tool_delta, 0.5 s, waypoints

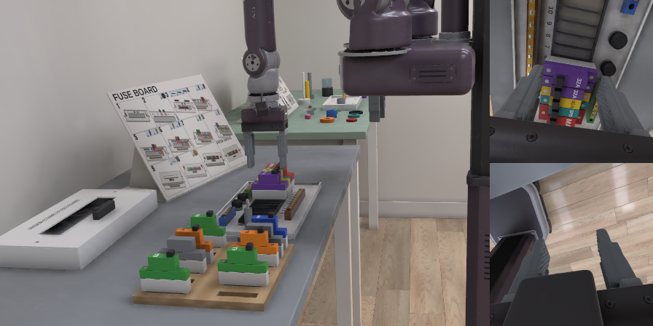R 355 296 1776, 0 100 0, 40 1 92, 58. L 30 320 1388, 0 100 0, -97 0 25, 62. Base. Camera 427, -1 22 97, 100 6 0

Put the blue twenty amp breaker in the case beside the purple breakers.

R500500500500500500500 L689463487500500500500 B500500500
